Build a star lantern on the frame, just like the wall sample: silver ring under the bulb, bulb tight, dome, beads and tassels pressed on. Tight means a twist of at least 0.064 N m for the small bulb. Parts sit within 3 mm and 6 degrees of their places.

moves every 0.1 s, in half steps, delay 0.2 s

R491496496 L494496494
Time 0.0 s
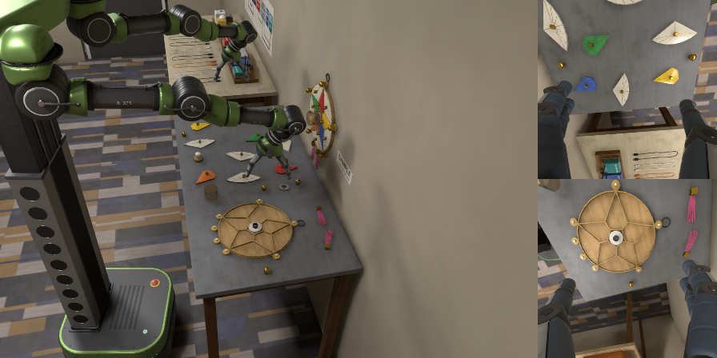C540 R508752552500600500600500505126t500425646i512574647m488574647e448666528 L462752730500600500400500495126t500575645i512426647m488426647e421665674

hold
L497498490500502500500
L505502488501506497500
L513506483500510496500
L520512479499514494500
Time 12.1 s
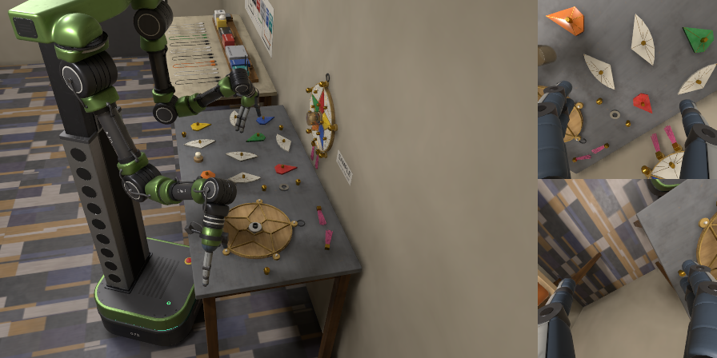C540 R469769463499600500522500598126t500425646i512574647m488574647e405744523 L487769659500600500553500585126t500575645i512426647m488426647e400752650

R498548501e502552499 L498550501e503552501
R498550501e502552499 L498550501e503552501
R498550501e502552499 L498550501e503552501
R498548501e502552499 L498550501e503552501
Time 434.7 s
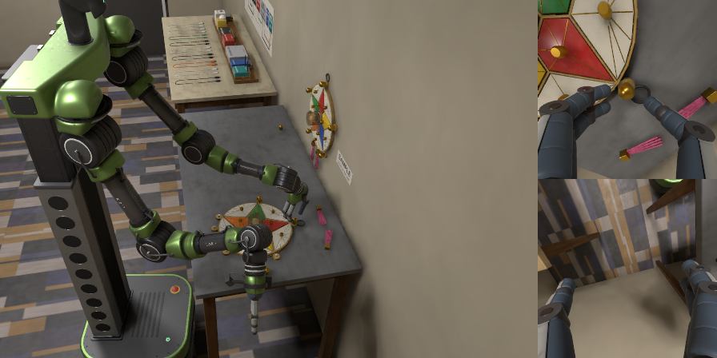C540 R500787439499600500495500600126t500425646i512574647m488574647e423764480 L537815566501600500574500568042t500530645i512471647m488471646e442746581

L497496502t500503500i500496500m500497500
L494484501
L490472506500498500500i500497500
L477466523500496500500
L459470548500492500500
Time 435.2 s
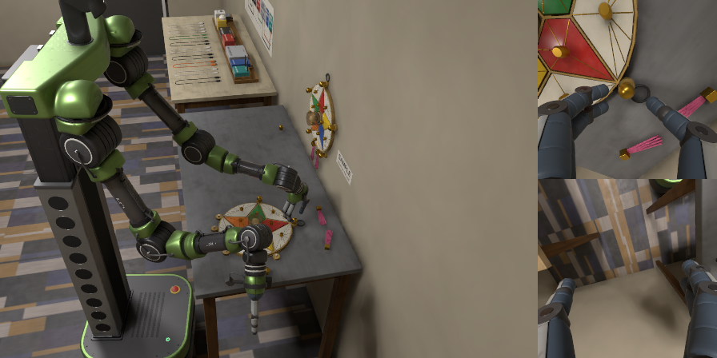C540 R501787439499600500495500600126t500425646i512574647m488574647e423764480 L537814566501600500574500568048t500533645i512468647m488469646e441747581

L438480572500486500500
L424490587500482500500
L415498592500480500500
L412500592501480502500
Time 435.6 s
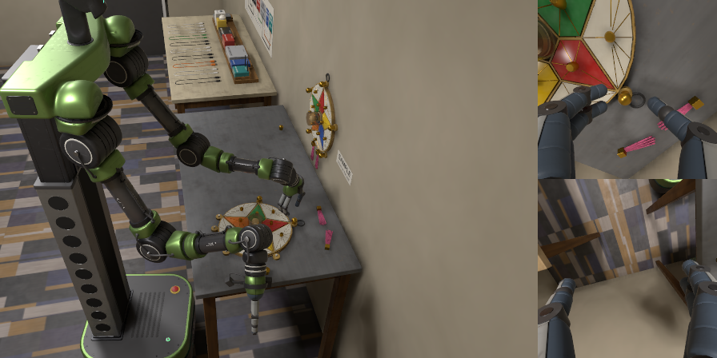C540 R501787439499600500495500600126t500425646i512574647m488574647e423764480 L530809575501600500570499572049t500534645i512467647m488468646e432756587

L413500593501480502500
L414500595501478502500
L416502594501478502500
L416502594501480502500
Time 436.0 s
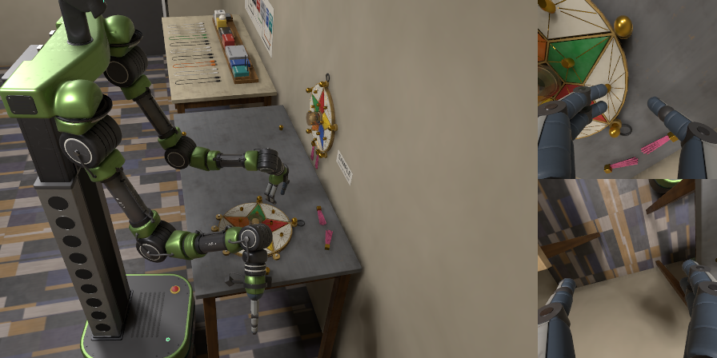C540 R500787439499600500495500600126t500425646i512574647m488574647e423764480 L515809590501600500561499580049t500534645i512467647m488468646e418764594

L419500595501480502500
L418498597500480500500
L414496595500480500500
L408496592500480500500
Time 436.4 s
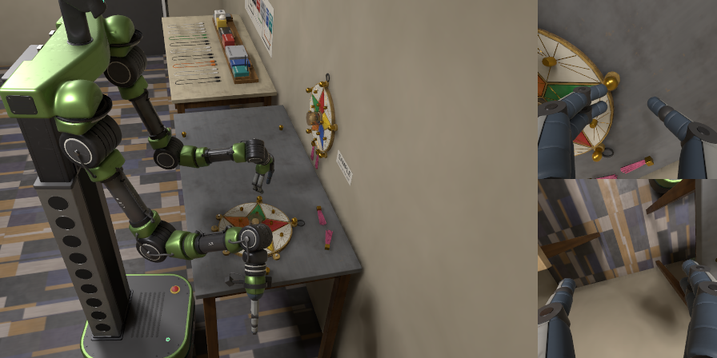C540 R500787439499600500495500600126t500425646i512574647m488574647e423764480 L500809609501600500549500587049t500534645i512467647m488468646e405768599

L406496593501480502500
L407496595501478502500
L409498594501478502500
L411500593501480502500
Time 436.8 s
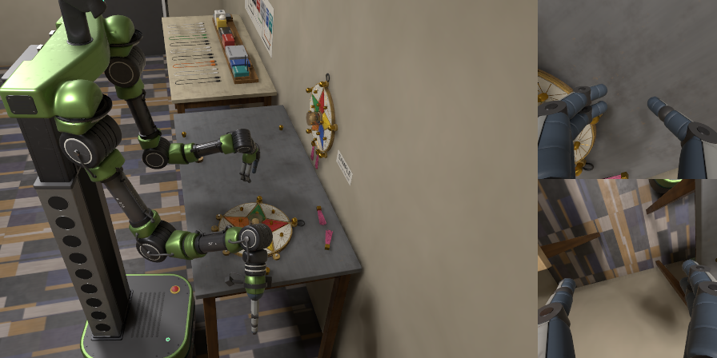C540 R500787439499600500495500600126t500425646i512574647m488574647e423764480 L486809623501600500539500592049t500534645i512467647m488468646e393771602

L413502593501480502500
L417502596501480502500
L417502598501480502500
L415502599503480501500
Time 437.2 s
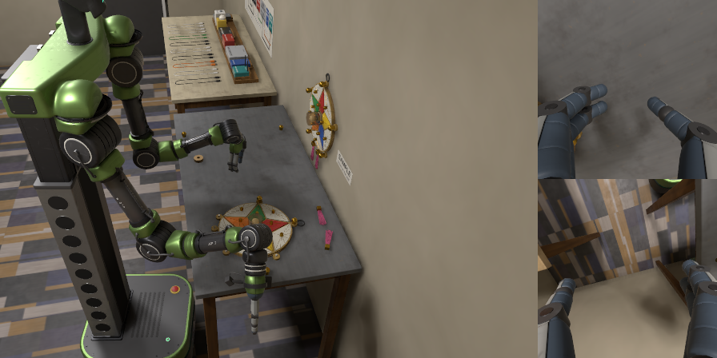C540 R500787439499600500495500600126t500425646i512574647m488574647e423764480 L471809639500600500528500596049t500534645i512467647m488468646e383772601

L411502597502480499500
L410500595502478499500
L411500597501478502500
L415498597501480502500
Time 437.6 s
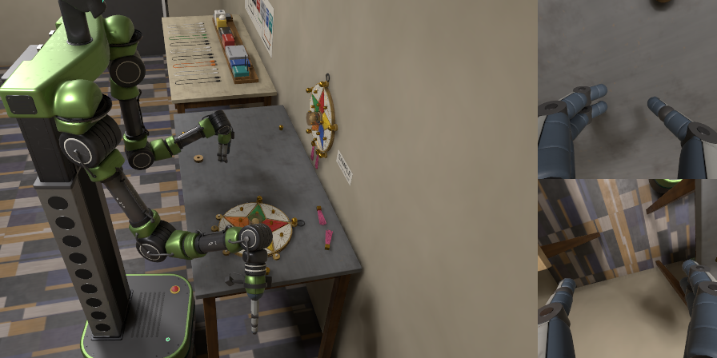C540 R500787439499600500495500600126t500425646i512574647m488574647e423764480 L456809656500600500516500599049t500534645i512467647m488468646e378771599

L419500595501480502500
L420500592503480501500
L417500591503480501500
L412498592501480502500
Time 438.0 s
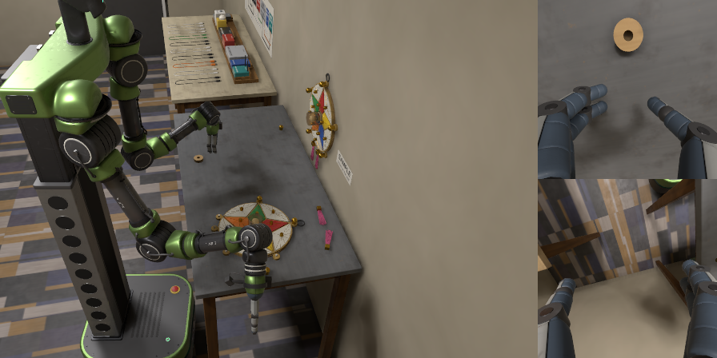C540 R500787439499600500495500600126t500425646i512574647m488574647e423764480 L442809672500600499503501600049t500534645i512467647m488468646e379771598

L412498594501480502500
L413500596501480502500
L413500596503480501500
L412500594501478502500
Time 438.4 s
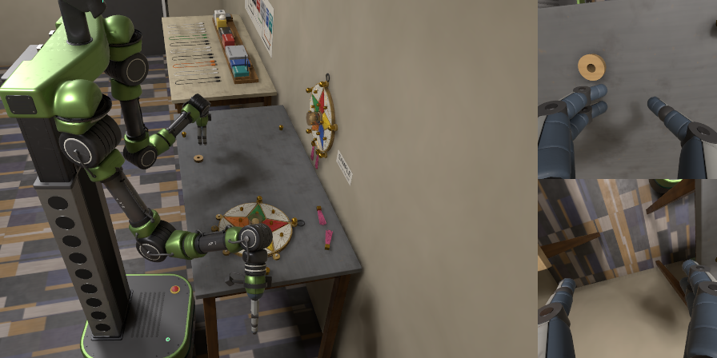C540 R500787439500600500495500600126t500425646i512574647m488574647e423764480 L425809690500600499490501599049t500534645i512467647m488468646e382772602

L413500596501478502500
L416502594501480502500
L426508583501482502500
L438516567501486502500
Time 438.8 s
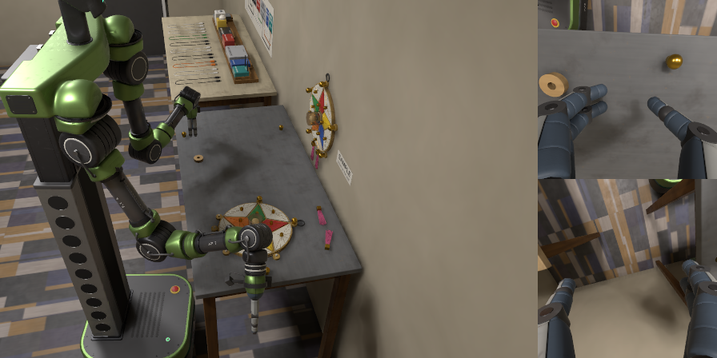C540 R500787439499600500495500600126t500425646i512574647m488574647e423764480 L412810705500600499478501598049t500534645i512467647m488468646e385771611

L458526546503490501500
L474534527502494499500
L488534512
L495528503
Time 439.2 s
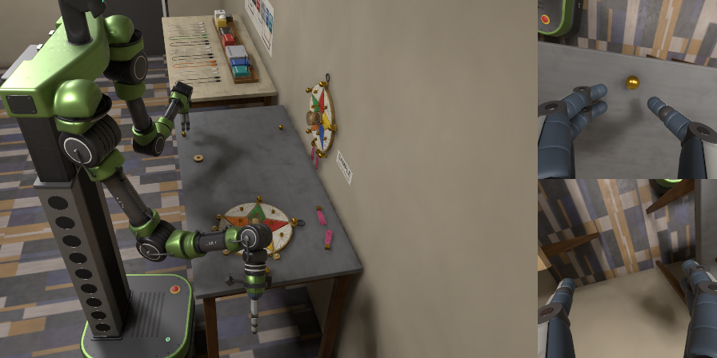C540 R500787440499600500495500600126t500425646i512574647m488574647e423764480 L402813716500600499471501596049t500534645i512467647m488468646e386770617

hold
hold
hold
L500500500
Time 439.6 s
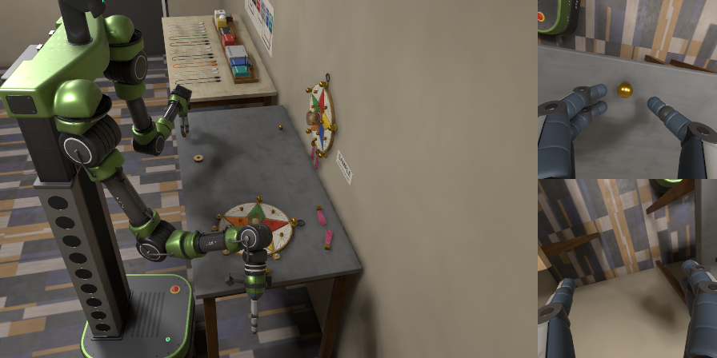C540 R500787439499600500495500600126t500425646i512574647m488574647e423764480 L401817717500600499470500595049t500534645i512467647m488468646e385770617

hold
Li500501500
L496504498t500496500i500503500m500503500
L496508498t500500501i500501500m500500501
L495512496t500496500i500503500m500503500
L497512495t500499500i500501500m500501500
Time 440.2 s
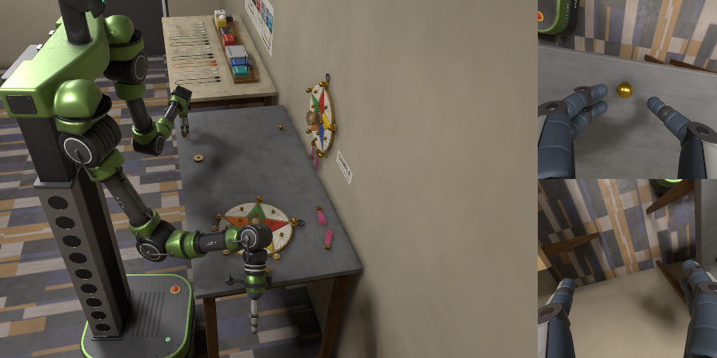C540 R500787440499600500495500600126t500425646i512574647m488574647e423764480 L401818717500600500470500595046t500532645i512469647m488469646e385770617

L497512495
L495512496t500499500i500501500
L496512498t500497500i500502500m500502500
L496514498t500493498i500506499m500505499
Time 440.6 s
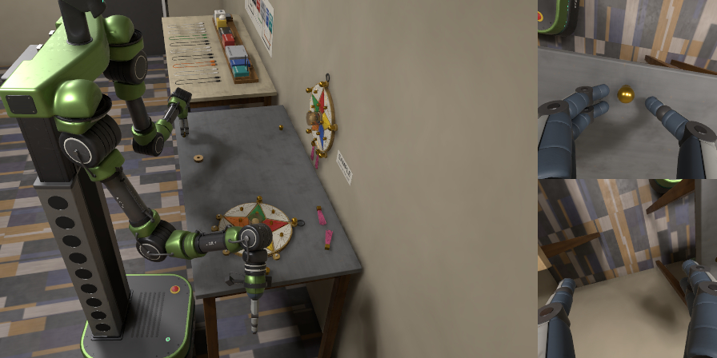C540 R500787439499600500495500600126t500425646i512574647m488574647e423764480 L401821717500600500470500595044t500531645i512470647m488470646e385770616

L497514499t500499500i500501500m500501500
L497512499t500502500
L498510501
L498508501
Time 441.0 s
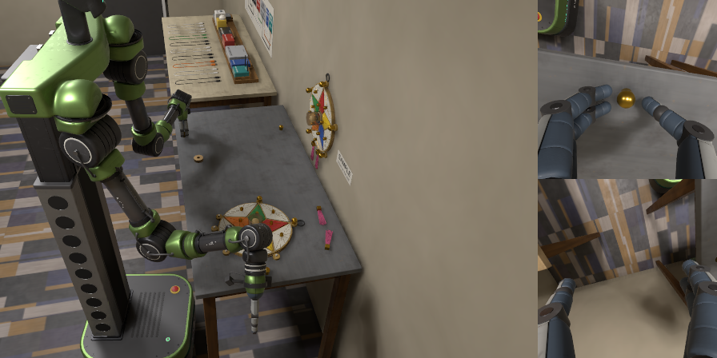C540 R500787439499600500495500600126t500425646i512574647m488574647e423764480 L401823716500600500470500595039t500528645i512473646m488472646e385770616

hold
hold
hold
hold
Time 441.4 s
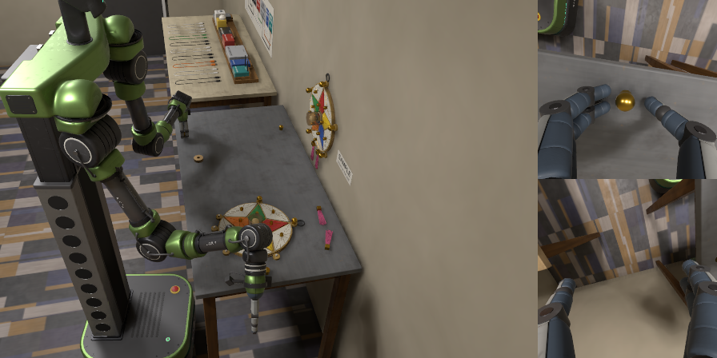C540 R500787439499600500495500600126t500425646i512574647m488574647e423764480 L401824717500600500470500595041t500530645i512472647m488471646e385770616

hold
hold
L498498497
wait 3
Lt500499500i500502500m500501500
Lt500498500
Lt500494499i500505499m500505499
Lt500496500i500505500m500504500
Lt500496500m500504500
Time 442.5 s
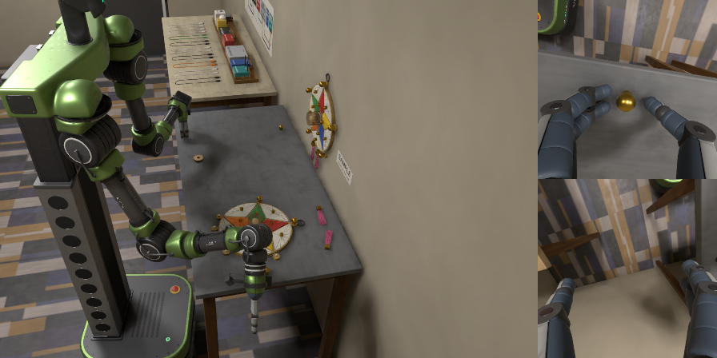C540 R500787439499600500495500600126t500425646i512574647m488574647e423764480 L401824716500600500470500595038t500528645i512474646m488473646e385770616

Lt500497501i500504501m500503501
Lt500497500i500504500m500504500
Lt500496500i500505500m500504500
Lt500495500i500505500m500505500
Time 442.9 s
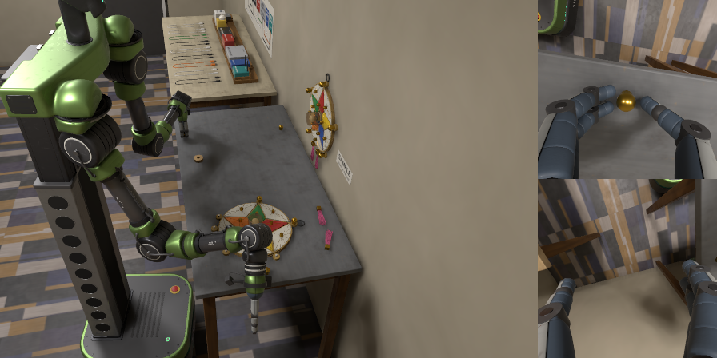C540 R500787439499600500495500600126t500425646i512574647m488574647e423764480 L401824716500600500470500595028t500523645i512479647m488478646e385770616

Li500505500m500504500
Lt500496500i500505500m500504500
Lt500496500i500505500m500505500
Lt500498500i500505500
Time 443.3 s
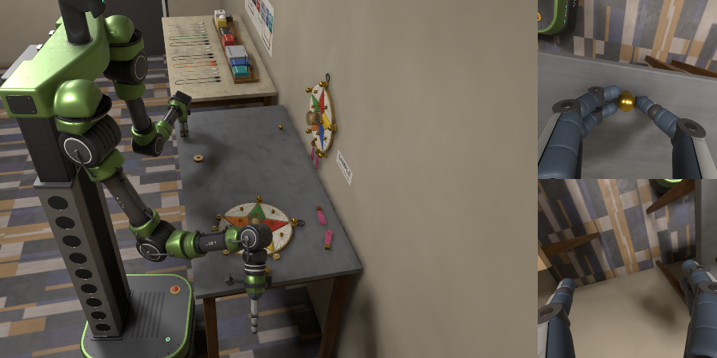C540 R500787439499600500495500600126t500425646i512574647m488574647e423764480 L401824716500600500470500595019t500519645i512484647m488482646e385770616

Li500502500m500501500
Lt500494497i500505497m500504498
Lt500488495i500508496m500508497
Lt500486494i500510495m500510496
Li500510496
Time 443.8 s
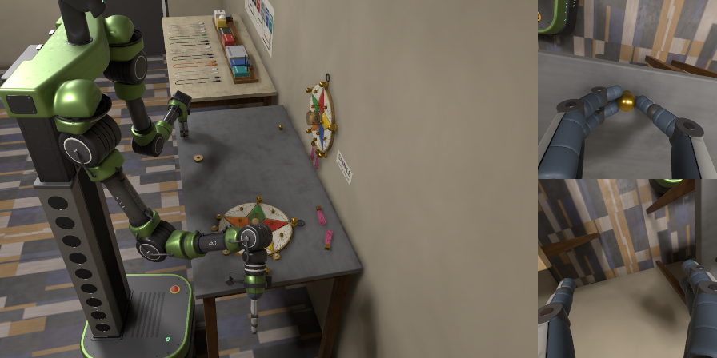C540 R500787439499600500495500600126t500425646i512574647m488574647e423764480 L401824716500600500470500595016t500518645i512486647m488483646e385770616

Lm500510496
hold
hold
L500486500
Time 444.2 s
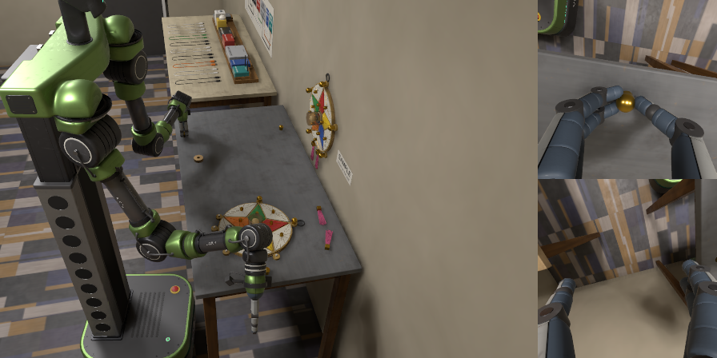C540 R500787439499600500495500600126t500425646i512574647m488574647e423764480 L401824716500600500470500595015t500516644i512486646m488484646e385770616

L500470500
L503448498
L507436491502502499500
L523442465500508500500
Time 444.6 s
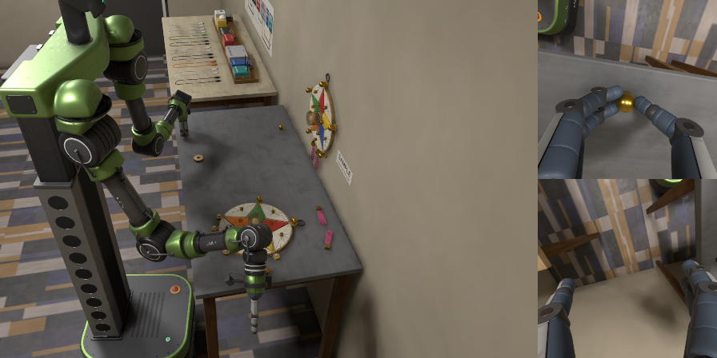C540 R500787440499600500495500600126t500425646i512574647m488574647e423764480 L401821716500600500470500595015t500516644i512486646m488484646e385770616

L542460433500516500500
L555480409500522500500
L560492402500524500500
L564498399500526500500
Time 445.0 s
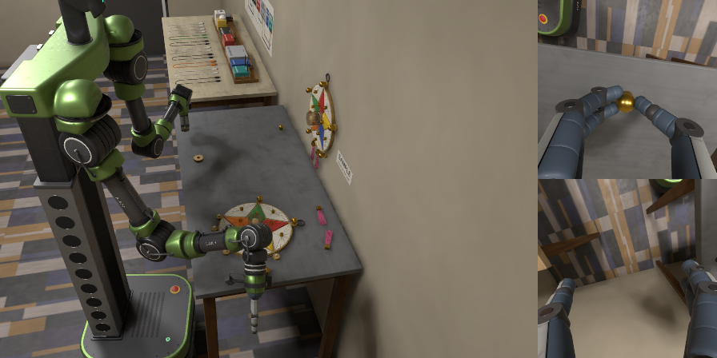C540 R500787440499600500495500600126t500425646i512574647m488574647e423764480 L406813710500600500476500597014t500516644i512486646m488484646e384771609

L564500399499526498500
L561500399499526498500
L557500396499524498500
L555502393499526498500
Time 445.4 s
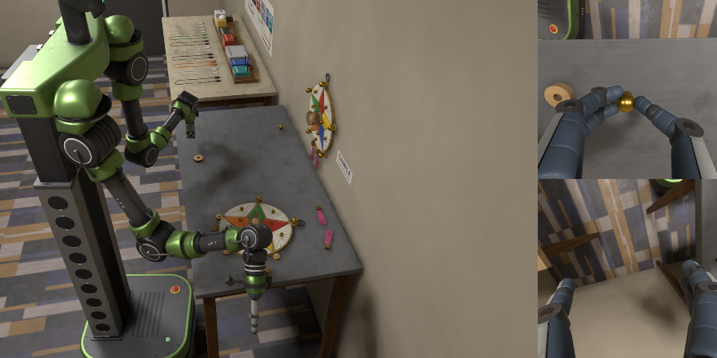C540 R500787439499600500495500600126t500425646i512574647m488574647e423764480 L418812690500600501492499600014t500516644i512486646m488484646e379771597

L556502390499526498500
L555502388497526499500
L554500387497524499500
L554500387497524499500
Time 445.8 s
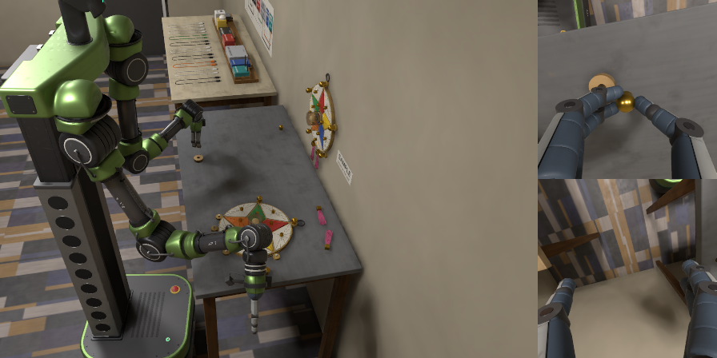C540 R500787439499600500495500600126t500425646i512574647m488574647e423764480 L427812674500600501506499600014t500516644i512486646m488484646e371770589

L554498387499524498500
L552498388499526498500
L549498387499526498500
L547500386497526499500
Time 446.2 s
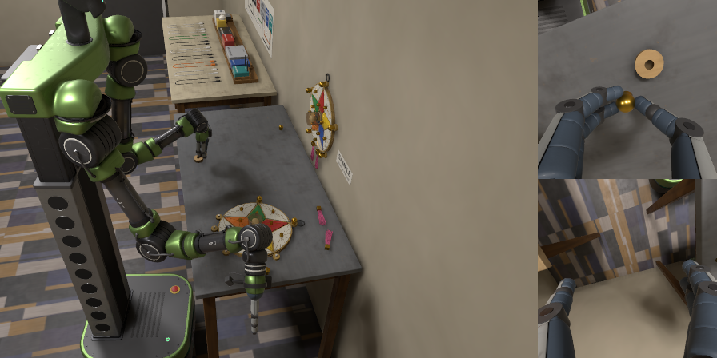C540 R500787439499600500495500600126t500425646i512574647m488574647e423764480 L437812654500600501520499598014t500516644i512486646m488484646e362769588

L547502386497526499500t500489496m500511496
L538502384497526499500
L533502383497524499500
L530500382497524499500
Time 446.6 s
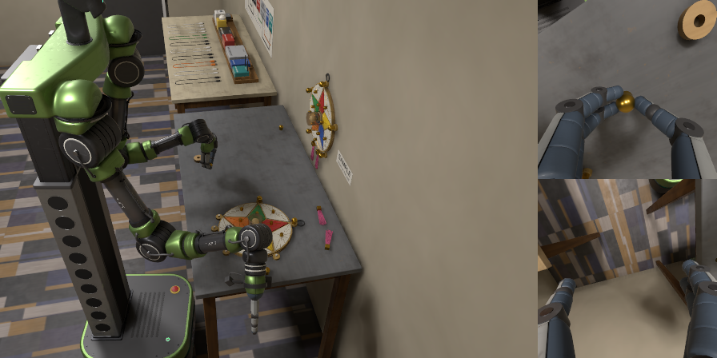C540 R500787439499600500495500600126t500425646i512574647m488574647e423764480 L445812634500600501536499593014t500516644i512486646m488484646e356768594

L531498384497524499500
L531498384497526499500
L528496383497526499500
L528496379497526499500
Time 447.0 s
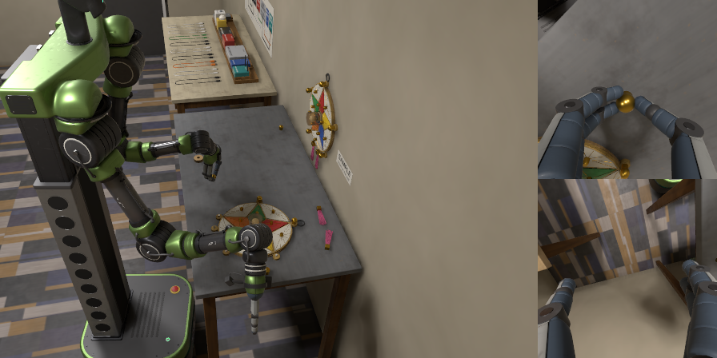C540 R500787439499600500495500600126t500425646i512574647m488574647e423764480 L451812614500600501549499587014t500516644i512487646m488484646e357768602

L526496380497524499500
L525498381498524501500
L522500385498524501500
L522504396498522501500
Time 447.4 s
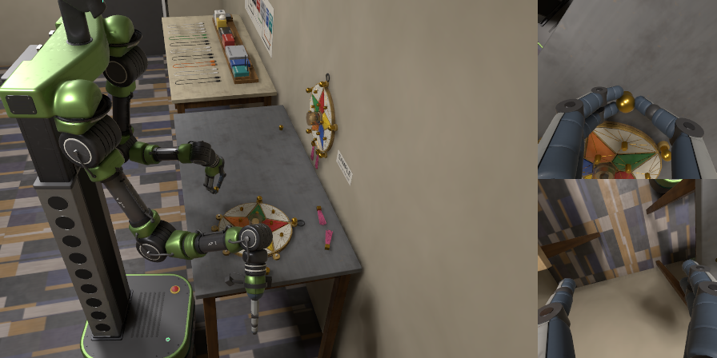C540 R501787439499600500495500600126t500425646i512574647m488574647e423764480 L456812594501600501561499579014t500516644i512487646m488484646e365770607

L518510413497518499500
L512518437497514499500
L505522457497510499500
L503524477
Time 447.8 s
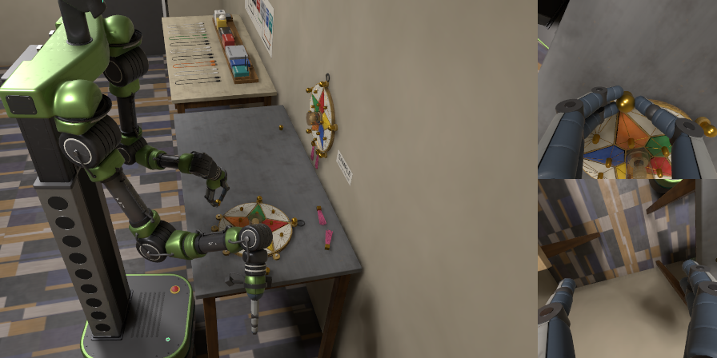C540 R501787439499600500495500600126t500425646i512574647m488574647e423764480 L459813576500600501571499570014t500516644i512487646m488484646e373771605

L499522491
L499516498
hold
hold
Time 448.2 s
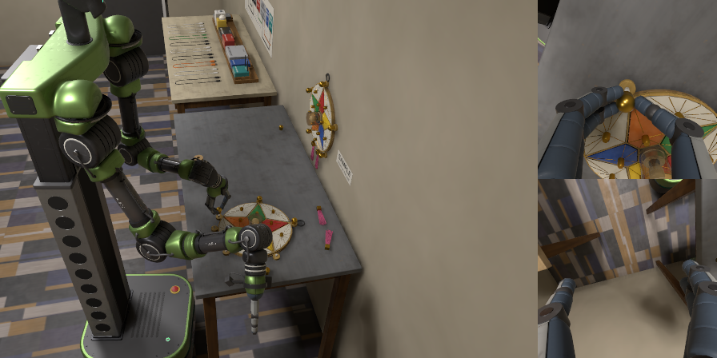C540 R500787439499600500495500600126t500425646i512574647m488574647e423764480 L460817572500600500573500568014t500516644i512487646m488484646e374771605

hold
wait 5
L498500504
L498502504
L498504504
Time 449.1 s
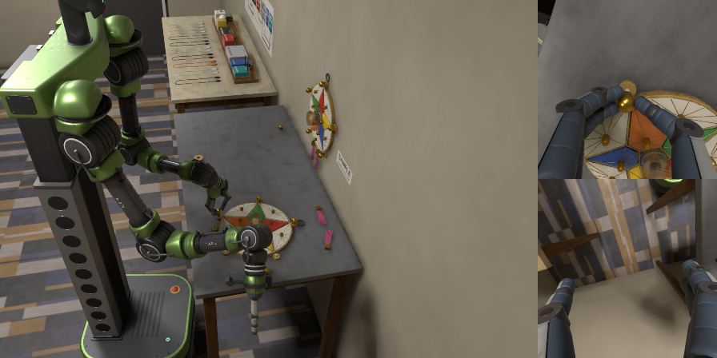C540 R500787439499600500495500600126t500425646i512574647m488574647e423764480 L460818572500600500573500568014t500516644i512487646m488484646e374771605

L498508504
L498508504
L499508503
L499504503t500490497i500509497m500512495
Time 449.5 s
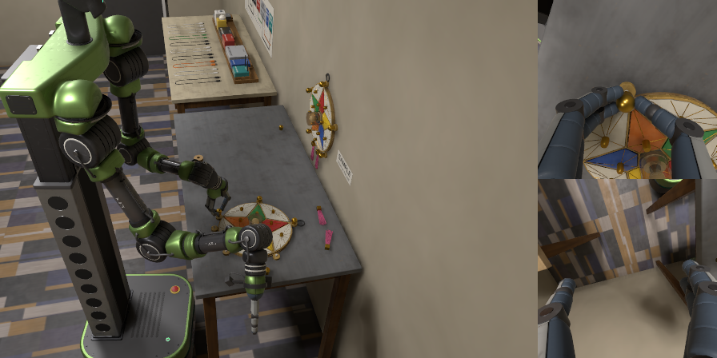C540 R500787439499600500495500600126t500425646i512574647m488574647e423764480 L460819573500600500573500568014t500516644i512487646m488484646e373771605

hold
hold
hold
hold
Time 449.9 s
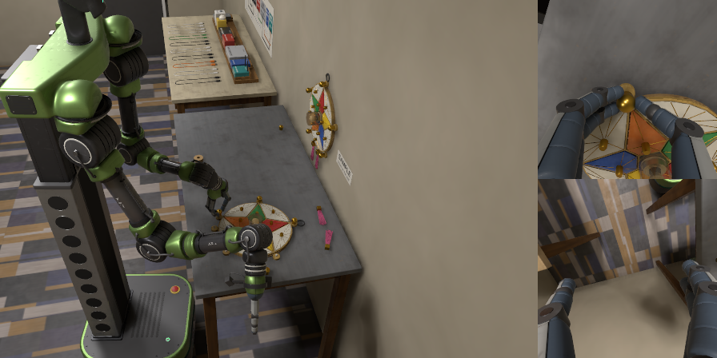C540 R500787439499600500495500600126t500425646i512574647m488574647e423764480 L460819573500600500573500568014t500517645i512487646m488484646e373771605

hold
L498500501
L497502499
L497504499
L498504501t500488496i500508497
L498504501
L499504503
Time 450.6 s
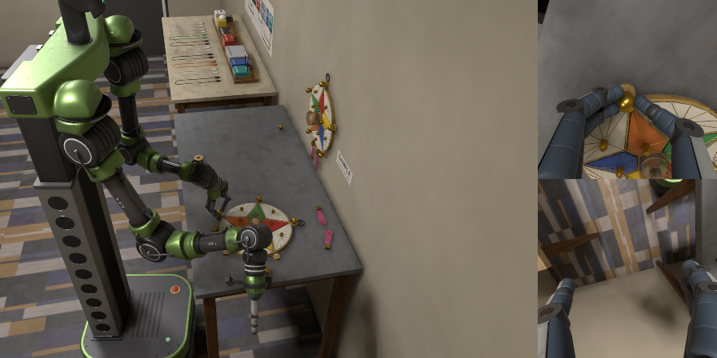C540 R500787439499600500495500600126t500425646i512574647m488574647e423764480 L460820573500600500573500568014t500517645i512488646m488484646e373771606

hold
L498502501
L498504501
hold
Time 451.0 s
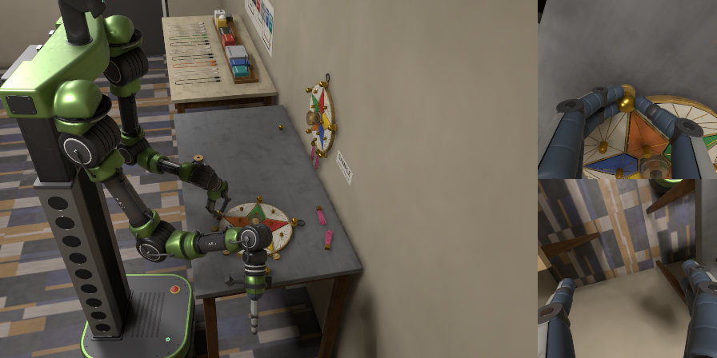C540 R500787439499600500495500600126t500425646i512574647m488574647e423764480 L460821573500600500573500568014t500517645i512487646m488484646e373771606

hold
L500500500
hold
L500502500
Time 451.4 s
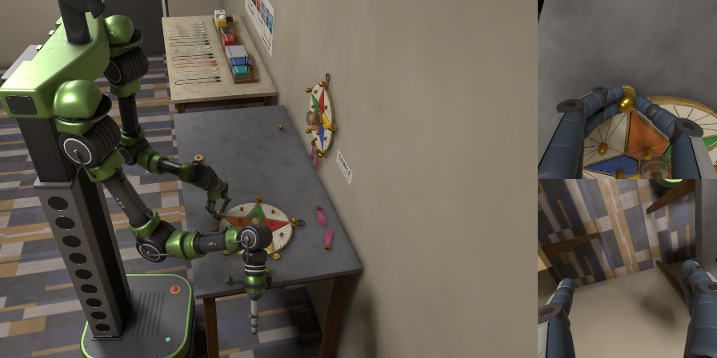C540 R500787439499600500495500600126t500425646i512574647m488574647e423764480 L460821573500600500573500568014t500517645i512487646m488484646e373771606

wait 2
L499504503
hold
L498500501
hold
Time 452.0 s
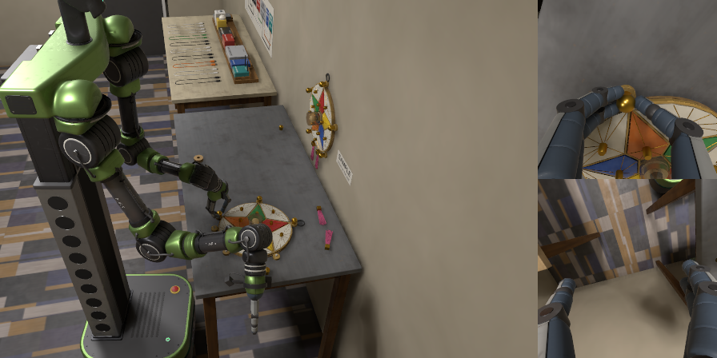C540 R500787439500600500495500600126t500425646i512574647m488574647e423764480 L460821573500600500573500568014t500517645i512487646m488484646e373771605

hold
hold
hold
hold
hold
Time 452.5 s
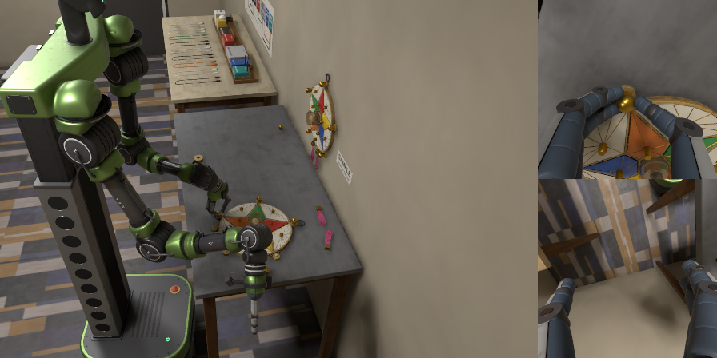C540 R500787439500600500495500600126t500425646i512574647m488574647e423764480 L460821573500600500573500568014t500517645i512487646m488484646e373771605

L499502503
L499504503
L499506503
hold
L498506501
hold
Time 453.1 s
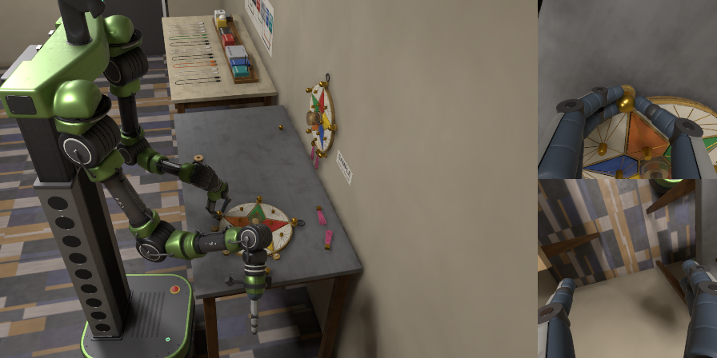C540 R500787439500600500495500600126t500425646i512574647m488574647e423764480 L460822573501600500573500568014t500516645i512487646m488484645e373771605

hold
L499508503
hold
L498506501
hold
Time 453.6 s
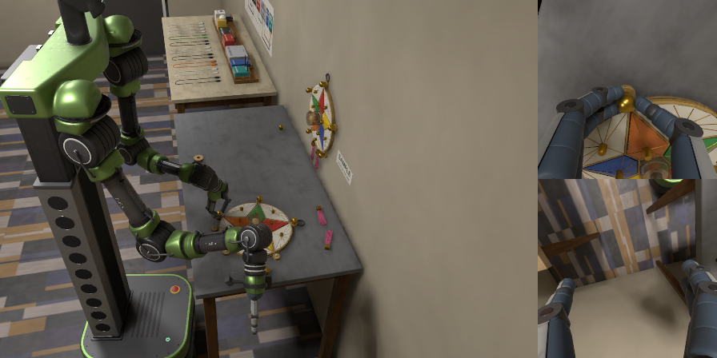C540 R500787439500600500495500600126t500425646i512574647m488574647e423764480 L460822573501600500573500568014t500516645i512487646m488484645e373771605

hold
hold
L498508501
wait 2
L499506503
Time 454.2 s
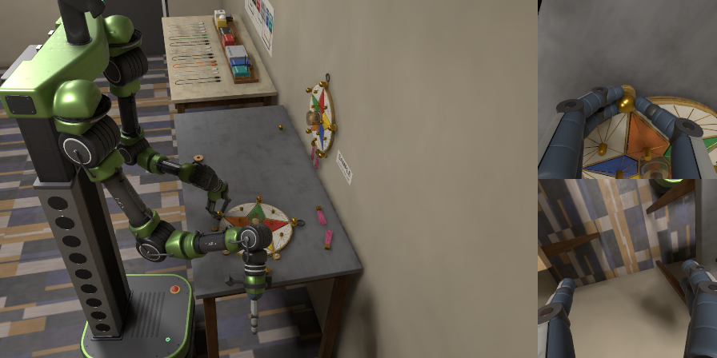C540 R500787439500600500495500600126t500425646i512574647m488574647e423764480 L460822573500600500573500568014t500516645i512487646m488484645e373771605

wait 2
L501504502
L501502502
L501500502
L498498501
hold
L498496501
